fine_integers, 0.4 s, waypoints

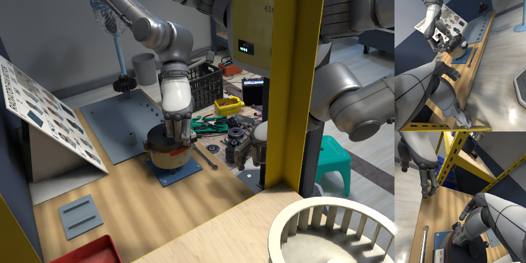R 517 88 107, 0 0 -100, 70 72 0, 8, tips 17 34 122, 18 68 124, 7 47 79, -11 43 71. L 429 266 67, 0 0 -100, -56 83 0, 104, tips 9 10 133, 26 -112 134, 7 -112 135, -11 -43 71. Base. Camera 901 583 553, -53 -63 -56, -72 69 -8
51686,8778,10727,11807,29069,-48,751,1690,3388,12248,1812,6781,12358,706,4738,7947,-1053,4321,7089,42879,26551,6696,9259,-29976,21,10370,876,1011,13281,2612,-11198,13450,682,-11238,13507,-1058,-4330,7122,0,0,0

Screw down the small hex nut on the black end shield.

51690,8721,10758,9698,29871,-64,744,1725,3403,12250,1802,6713,12344,702,4752,7973,-1052,4320,7099,42894,26542,6697,9259,-29974,14,10311,840,1028,13343,2609,-11215,13445,720,-11318,13545,-1056,-4330,7131,5,-23,0
